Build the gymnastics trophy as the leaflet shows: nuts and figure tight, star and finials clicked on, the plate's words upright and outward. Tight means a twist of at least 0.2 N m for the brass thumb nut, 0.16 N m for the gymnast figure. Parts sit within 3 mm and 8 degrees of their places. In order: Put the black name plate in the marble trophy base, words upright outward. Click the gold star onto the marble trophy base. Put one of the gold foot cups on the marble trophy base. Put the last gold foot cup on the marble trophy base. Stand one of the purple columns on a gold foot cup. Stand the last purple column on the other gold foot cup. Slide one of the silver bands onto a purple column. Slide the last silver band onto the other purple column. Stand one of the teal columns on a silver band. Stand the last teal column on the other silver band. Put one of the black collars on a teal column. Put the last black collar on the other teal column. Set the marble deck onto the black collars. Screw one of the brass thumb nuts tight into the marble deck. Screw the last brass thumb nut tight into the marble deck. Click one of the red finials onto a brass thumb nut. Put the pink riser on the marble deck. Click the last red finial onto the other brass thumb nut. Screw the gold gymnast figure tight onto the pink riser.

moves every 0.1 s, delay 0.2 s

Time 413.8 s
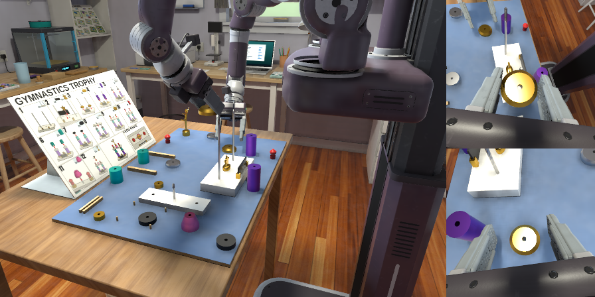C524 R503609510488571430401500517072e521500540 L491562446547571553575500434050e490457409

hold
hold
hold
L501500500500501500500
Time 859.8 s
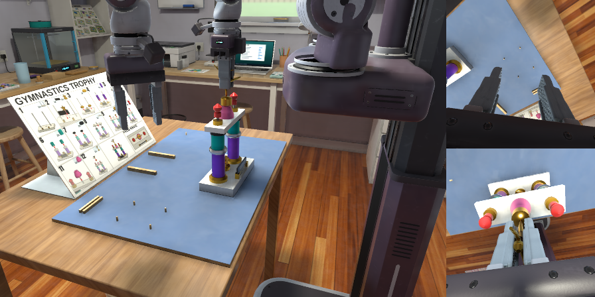C524 R500553465500600501541499591013e538439475 L459557400500600500410500457053e499442399

R501500500499552500500
R502500500500553500500
R502500500500553500500
R502500500500553500500
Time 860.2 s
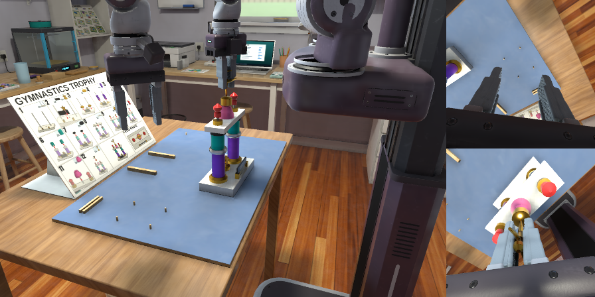C524 R500553465500600500589500545013e538439475 L459557400500600500410500457053e499442399

R502500500500553500500
R503500500500553500500
R503500500500553501500
R502499500500553500500
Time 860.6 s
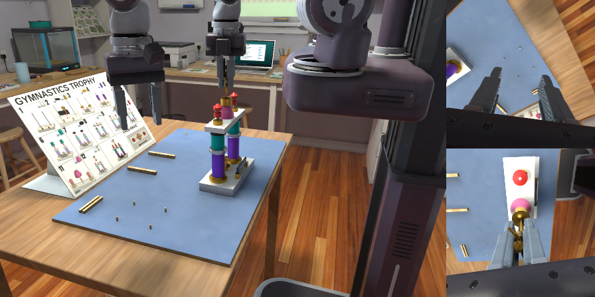C524 R500553465500600500595500470013e538439475 L458557400500600500410500457053e499442398

R502500500500553500500
R502500500500553500500
R502500500500553500500
R502500500500553500500
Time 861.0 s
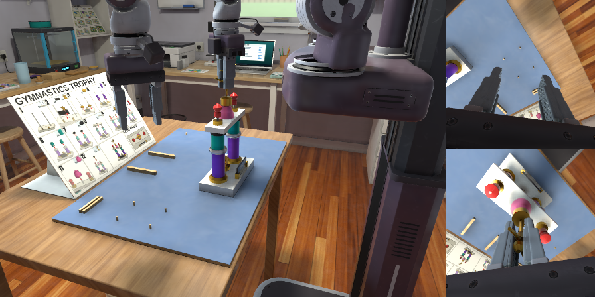C524 R500553465500600500547500412013e538439476 L459557400500600500410500457053e499442399

R502500499500553501500
R502500499500554500500
R502500499500554500500
R502500499501553500500
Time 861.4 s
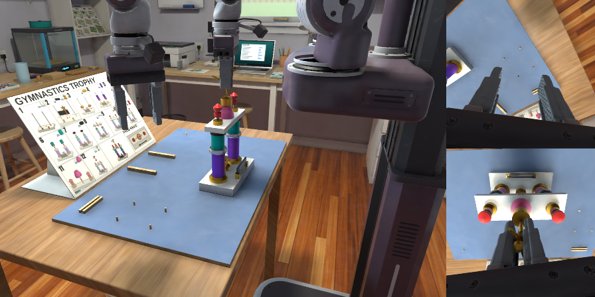C524 R500553465500600500471500404013e538439476 L459557400500600500410500457053e499442399

R501500499501553500500
R501500499501553500500
R501500499500553501500
R501500500500553500500
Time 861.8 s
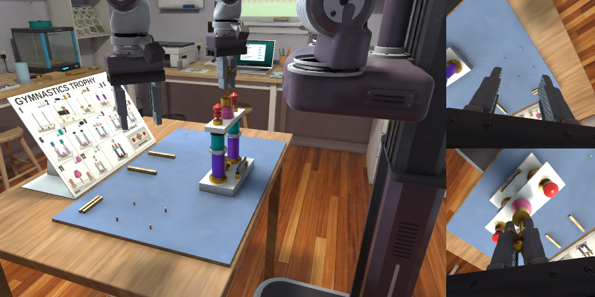C524 R501553465500600500412500452013e538439476 L459557400500600500410500457053e499442399

R501500500500553500500
R501500500501553500500
R501500500500553500500
R501500500500552500500
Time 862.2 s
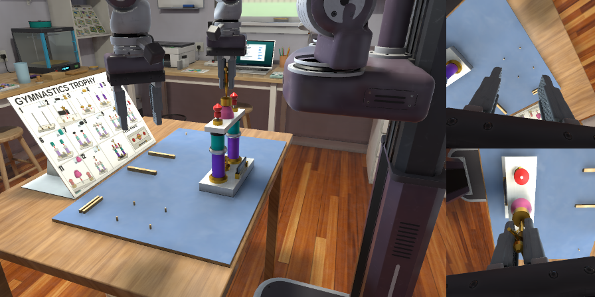C524 R501553465500600500402500518013e538439476 L459557400500600500410500457053e499442398

R501500500500543500500
R501500500500531500500
R501500501500516500500
hold
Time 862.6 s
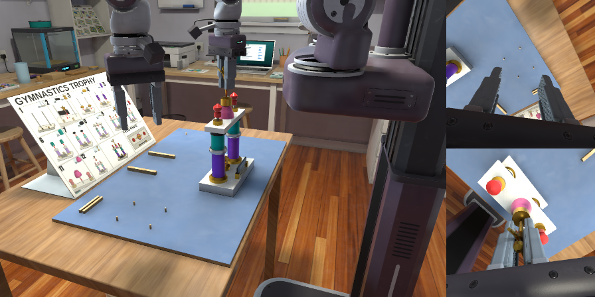C524 R500554464500600500438500578013e538439475 L459557400500600500410500457053e499442398

R501500501500501500500
hold
hold
R501500501500500500540
R501500501500500500540
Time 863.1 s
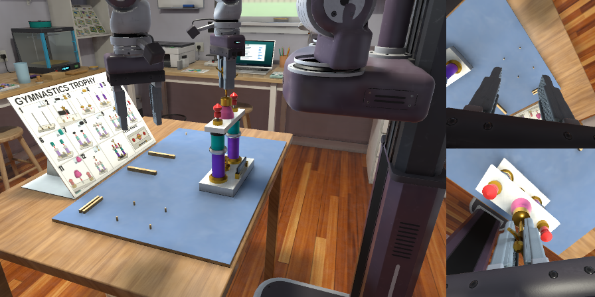C524 R500554464500600500450500587013e538439475 L459557400500600500410500457053e499442398

R501500501500500500540
R501499500500500500540
R502499500500500500533
hold
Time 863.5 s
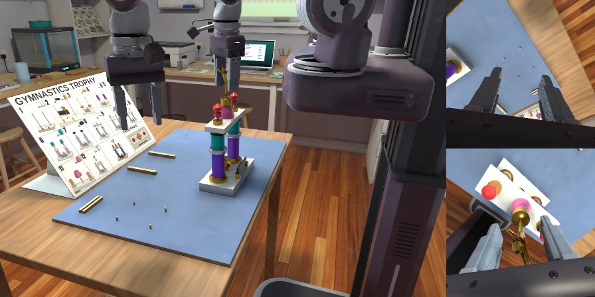C524 R500554465500600500450500587061e538439475 L458557400500600500410500457053e499442399

R501499500500498500500
R501499500500489500500
R501500501500477500500
R501500501500463500500
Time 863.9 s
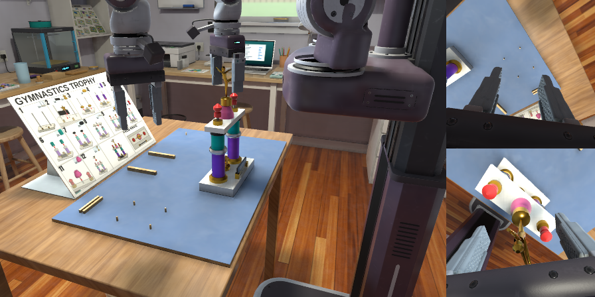C524 R500554464500600500449500586094e538439475 L459557400500600500410500457053e499442399

R501499500500453500500
R501498500500448500500
R502499501499446500500
R502499501499446500500
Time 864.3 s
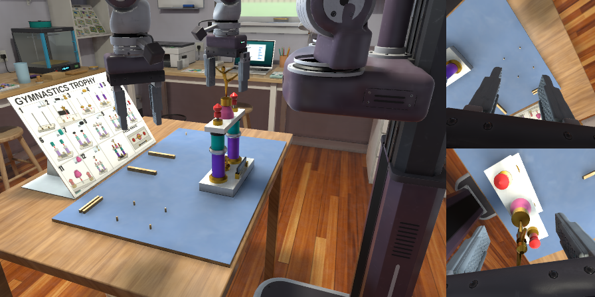C524 R500554464500600501415500552094e538439475 L459557400500600500410500457053e499442399

R502499500500447500500
R501499500500447500500
R501499500500446500500
R501499500500446500500
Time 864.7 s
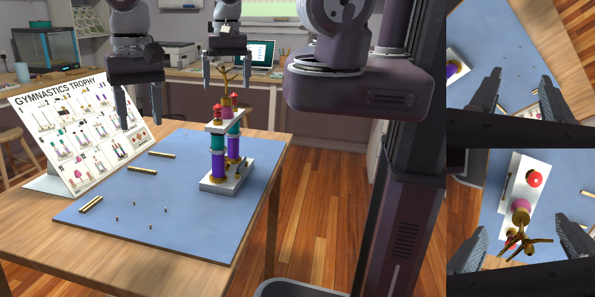C524 R500553465500600500401500486094e538439475 L459557400500600500410500457053e499442399

R502500500500447500500
R502500501500447500500
R501500501500447500500
R501499500500447500500
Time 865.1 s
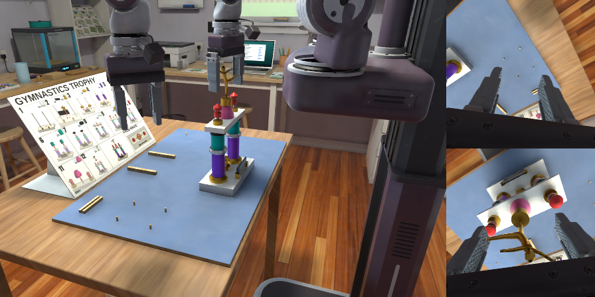C524 R500554464500600500448500414094e538439475 L459557400500600500410500457053e499442399

R501499500500448500500
R502499500500457500500
R501499501500469500500
R501499501500484500500
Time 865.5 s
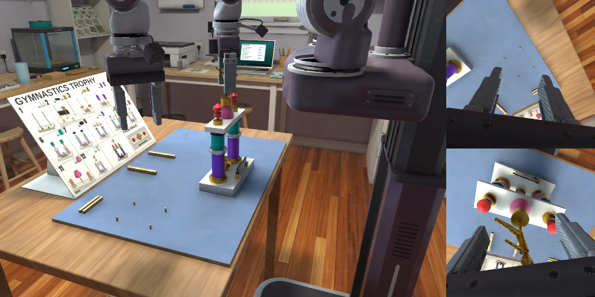C524 R500554464500600500523500403094e538439475 L459557400500600500410500457053e499442399

R501499500500495500500
hold
R502499500500500500460
R502500501500500500460
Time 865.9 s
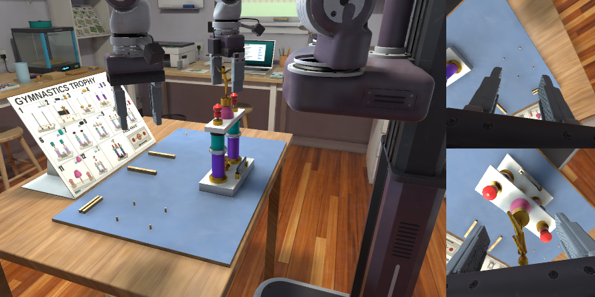C524 R500553464500600500550500413094e538439475 L459557400500600500410500457053e499442399

R501500501500500500460
R501499501500500500460
R501499500500500500460
R502499500500500500479
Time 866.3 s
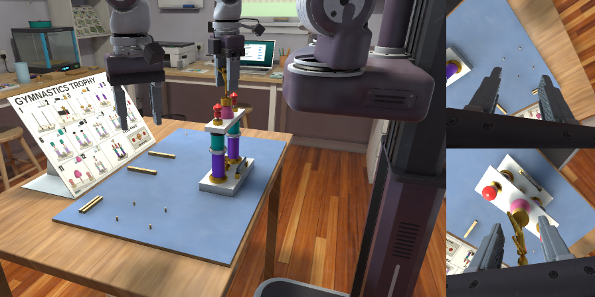C524 R500554464500600500550500414050e538439475 L459557400500600500410500457053e499442399

hold
hold
R501499501500502501500
R501500501500511501500
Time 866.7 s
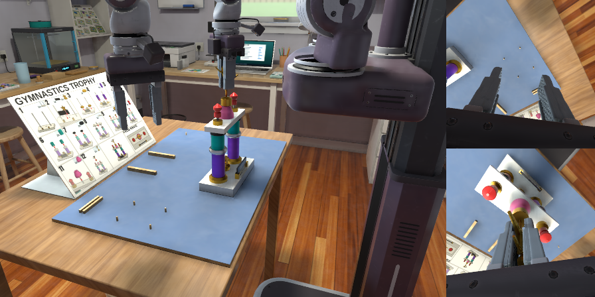C524 R500554464500600500550500414013e538439475 L458557400500600500410500457053e499442399

R501500501500523500500
R502500501500537500500
R502500501500547500500
R502500501500552500500
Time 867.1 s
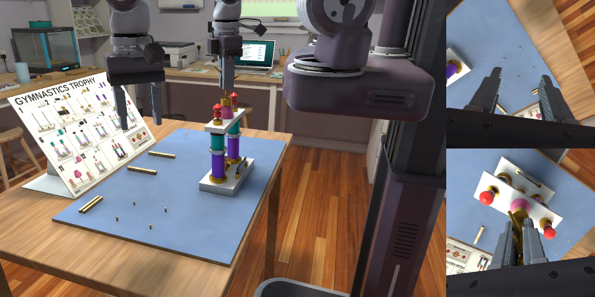C524 R500554464500600500535500406013e538439475 L459557400500600500410500457053e499442399

R502499501500554500500
R502499501500554500500
R502499501500554501500
R502499500500553501500
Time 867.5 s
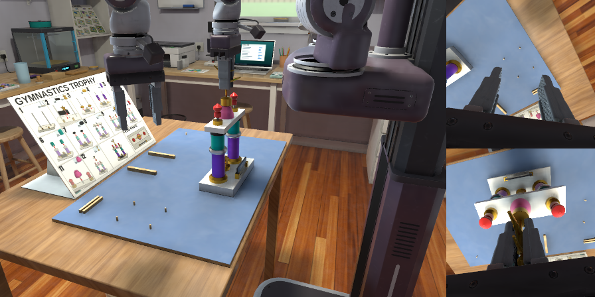C524 R500554464501600501455501411013e538439475 L458557400500600500410500457053e499442399

R502499500500553501500
R502499500500554501500
R502499500500554501500
R502499500500553501500
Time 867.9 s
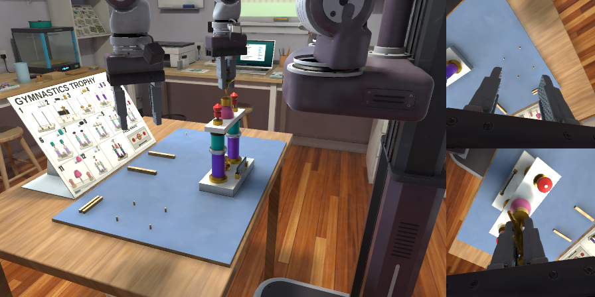C524 R500554465500600500405501469013e538439475 L458557400500600500410500457053e499442399

R502499500500553501500
R502500500500554501500
R502500500500552500500
R502500500500543500500
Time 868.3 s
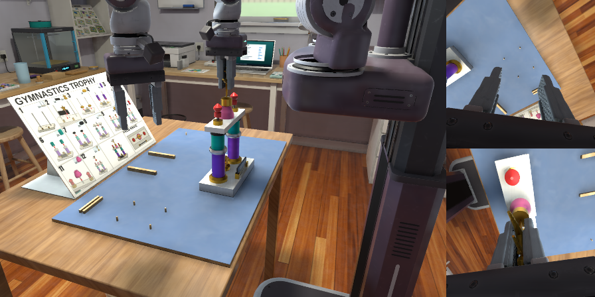C524 R500554465500600500407500536013e538439476 L459557400500600500410500457053e499442398

R502499500500531501540
R501499500500517501540
R501499500500506500540
R501500500500501500540
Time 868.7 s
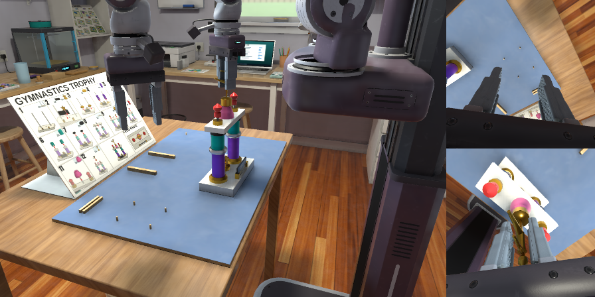C524 R500554465500600500445500584024e538439476 L459557400500600500410500457053e499442399

R501500500500500500540
hold
R501499500500498500500
R501499500500488500500
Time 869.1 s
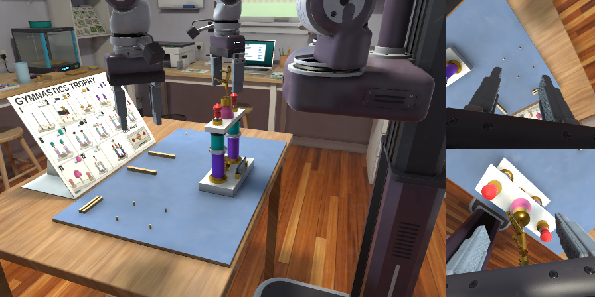C524 R500554465500600500450500587094e538439476 L459557400500600500410500457053e499442399

R501499500500477501500
R502499500500463501500
R502499500500453500500
R501499501500448500500
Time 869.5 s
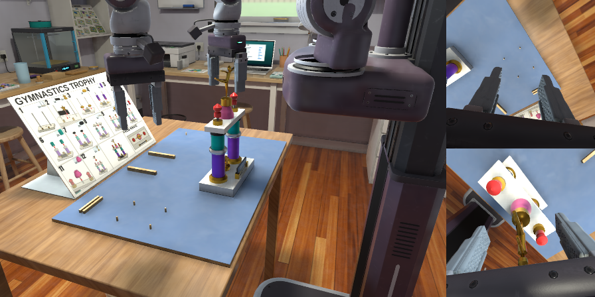C524 R500554464500600500432500573094e538439475 L459557400500600500410500457053e499442399

R501499501500447500500
R501500501500446500500
R501500500500446500500
R502500500500447500500
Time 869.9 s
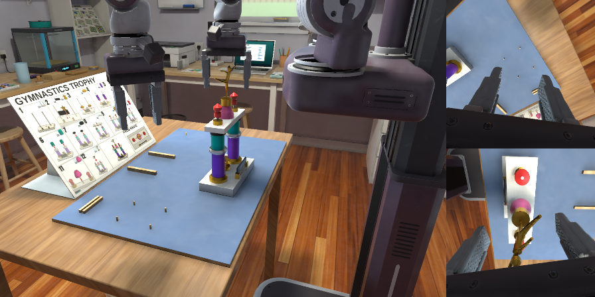C524 R500554464500600500400500505094e538439475 L459557400500600500410500457053e499442399

R502499500500447500500
R502499501500447500500
R501499501500447500500
R501499501500446500500
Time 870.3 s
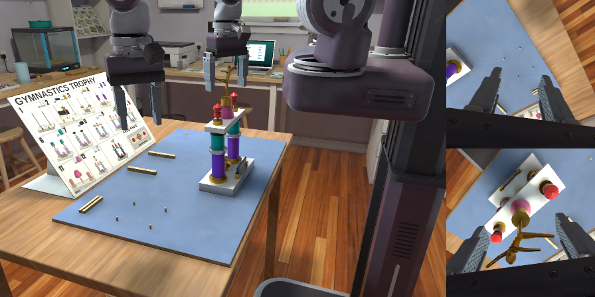C524 R500554464500600500426500433094e538439475 L459557400500600500410500457053e499442399

R501499501500446500500
R501499500500447500500
R501499500500449500500
R502500500501457500500
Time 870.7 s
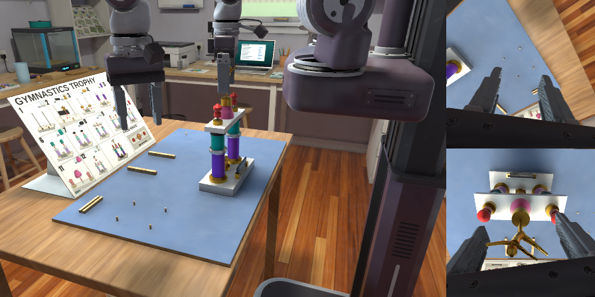C524 R500554465500600500485500401094e538439476 L459557400500600500410500457053e499442399

R502500501501469500500
R501499500500484500500
R501499500500495500500
hold
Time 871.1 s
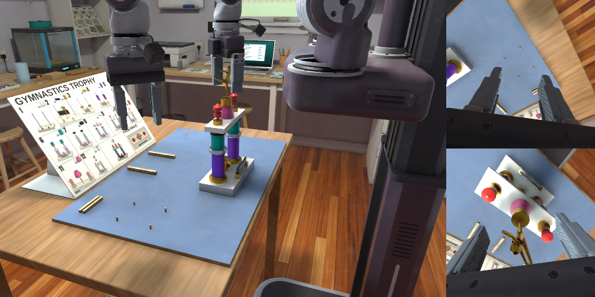C524 R500554465500600500549500413094e538439475 L459557400500600500410500457053e499442399

R501499501500500500460
R501499501500500500460
R501499500500500500460
R502500500500500500460
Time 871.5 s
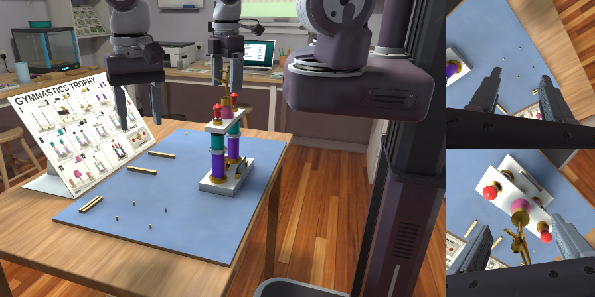C524 R500554465500600500550500414083e538439475 L459557400500600500410500457053e499442399

R502500500500500500460
R502499500500500500484
R502499500500502500500
R502499500500511501500
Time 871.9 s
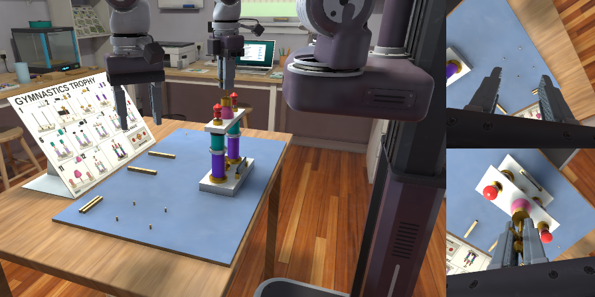C524 R500554465500600500550500414013e538439475 L458557400500600500410500457053e499442399

R501499500500523501500
R501499500500537500500
R502499499500548500500
R502499499500553500500
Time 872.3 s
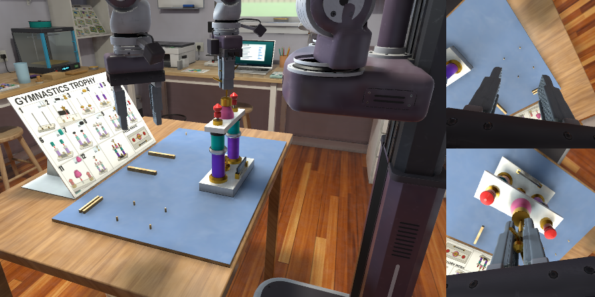C524 R500554465500600500536500407013e538439475 L459557400500600500410500457053e499442398

R501499499500554500500
R501499499500554500500
R501500499500554501500
R501500499500553501500
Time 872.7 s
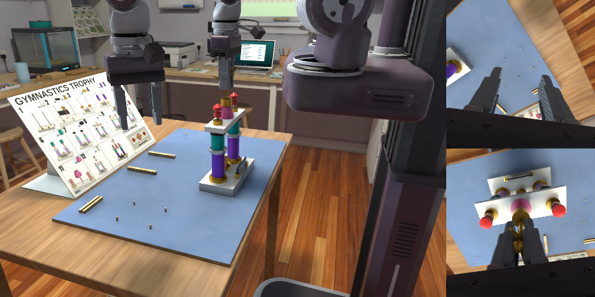C524 R500554465500600500455500411013e538439475 L459557400500600500410500457053e499442399

R501500499500553500500
R501500499500554500500
R501500499500554500500
R501500499500554500500
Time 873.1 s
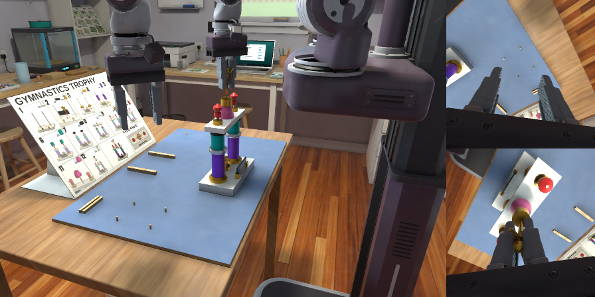C524 R500554465500600500405500468013e538439476 L459557400500600500410500457053e499442399

R501500499501554500500
R500500500501554500500
R501500500500552500500
R501500500500543500500
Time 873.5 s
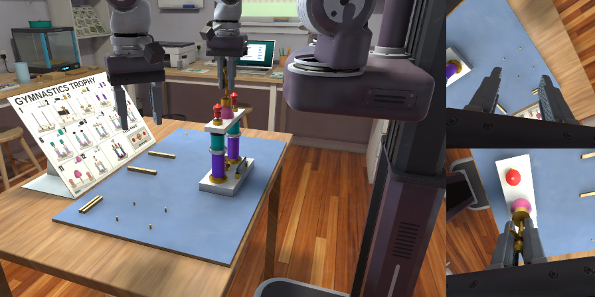C524 R500554465500600500411500545013e538439475 L459557400500600500410500457053e499442399

R501500500500531500500
R501500500500517500500
hold
hold
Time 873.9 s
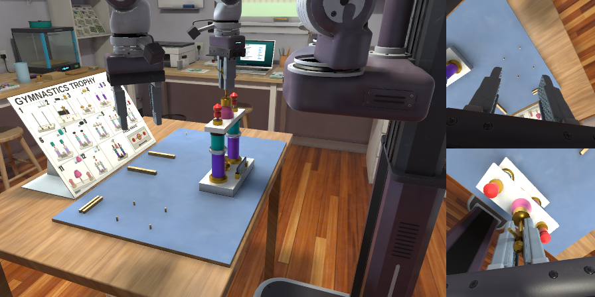C524 R500554464500600500446500584013e538439475 L459557400500600500410500457053e499442398

hold
R501500500500500500540
R501500500500500500540
R501500500500500500540
R501499501500500500540
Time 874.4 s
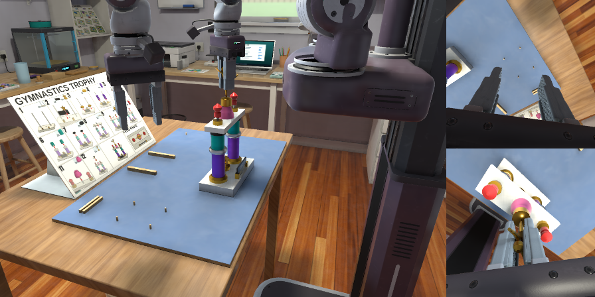C524 R500554464500600500450500587020e538439475 L459557400500600500410500457053e499442399

R501499501500500500540
hold
hold
R502499500
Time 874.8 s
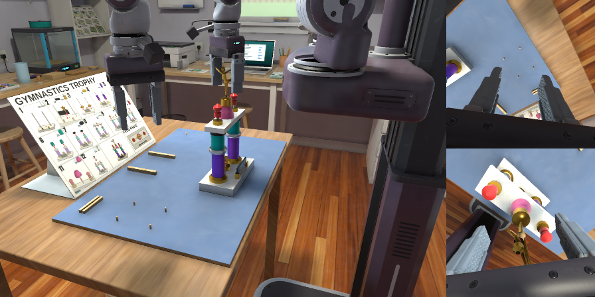C524 R500554464500600500450500587093e538439475 L459557400500600500410500457053e499442399

R502499500500494500500
R502499500500483500500
R501499501500470500500
R501499501500457500500
R501499501500450500500
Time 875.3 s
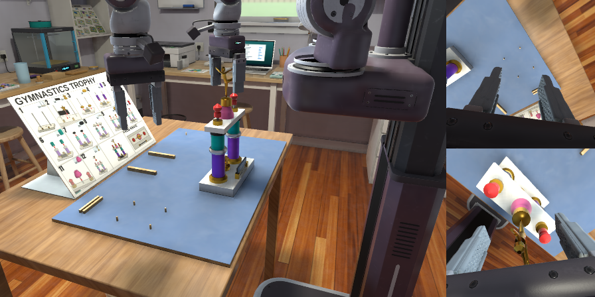C524 R500554464500600500441500581093e538439475 L459557400500600500410500457053e499442399

R502500500500447500500
R502500500499446500500
R502499501499446500500
R501499501500447500500
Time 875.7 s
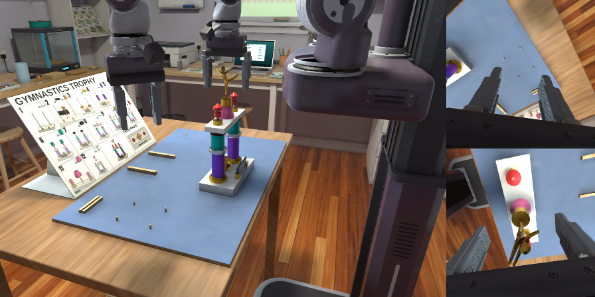C524 R500554464500600501403500525093e538439475 L459557400500600500410500457053e499442399

R501499500500447500500
R501499500500447500500
R501499500500447500500
R502500501500446500500
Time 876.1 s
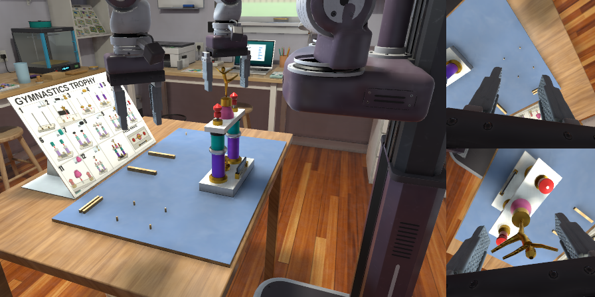C524 R500554464500600500409500458093e538439475 L459557400500600500410500457053e499442399

R502500501500446500500
R501499501500447500500
R501499500500447500500
R501499500500452500500
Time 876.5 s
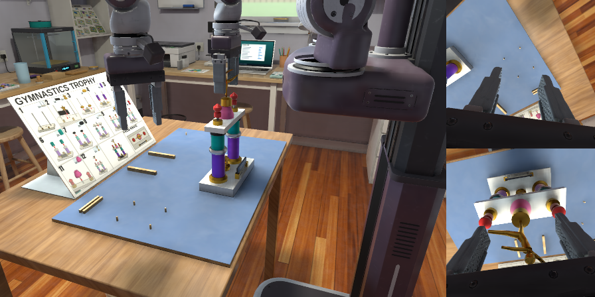C524 R500554465500600500476500403093e538439475 L459557400500600500410500457053e499442399

R501500500500463500500
R501499500500477500500
R501499500500490500500
hold
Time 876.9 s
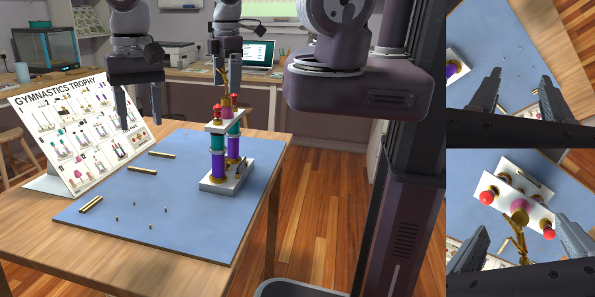C524 R500554464500600500542500409093e538439475 L459557400500600500410500457053e499442399

hold
R502499501500500500460
R502499501500500500460
R501500501500500500460
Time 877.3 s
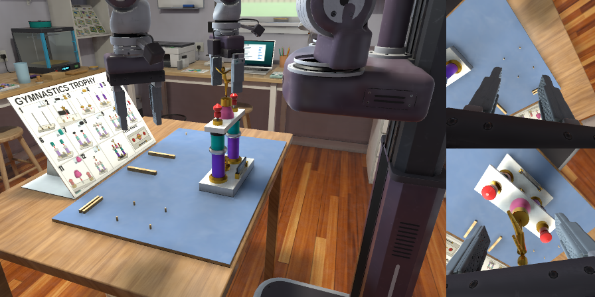C524 R500554464500600500550500413093e538439475 L459557400500600500410500457053e499442399

R501500500500500500460
R501499500500500500461
hold
hold
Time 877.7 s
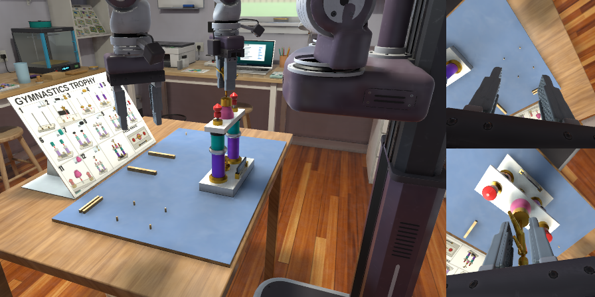C524 R500554464500600500550500414014e538439475 L459557400500600500410500457053e499442399

hold
R501499501500506501500
R501499501500516501500
R502499500500530500500
R502499500500543500500
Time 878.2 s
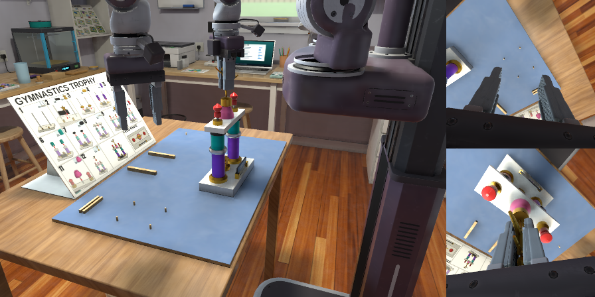C524 R500554464500600500550500413013e538439475 L459557400500600500410500457053e499442399

R502499500500551500500
R502499500500553500500
R502499500500553501500
R502499500500553501500
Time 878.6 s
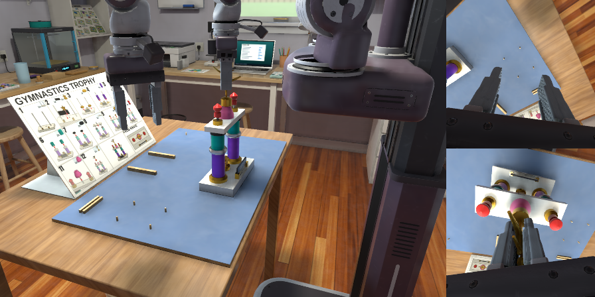C524 R500554464500600500492501400013e538439475 L458557400500600500410500457053e499442399

R502499500500554501500
R502499500500554501500
R502499500500554501500
R502499500500554501500
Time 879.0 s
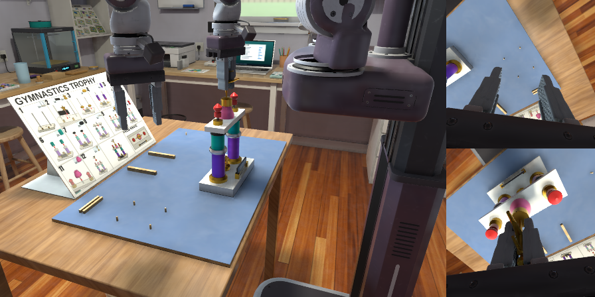C524 R500554464500600500424501435013e538439475 L459557400500600500410500457053e499442399

R502499500500554501500
R501499500500553501500
R501499499500553500500
R501499499500554500500
